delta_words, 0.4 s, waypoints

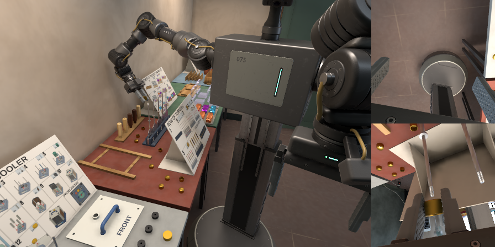R -210 471 1150, 62 68 -40, 53 1 85, 22. L 215 281 260, 0 100 0, -83 0 56, 110. Camera 747, 2 47 88, 100 -3 0

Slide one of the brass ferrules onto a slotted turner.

R left 2 down 3 away 1 cw 2 tipright 2 close 22 L right 0
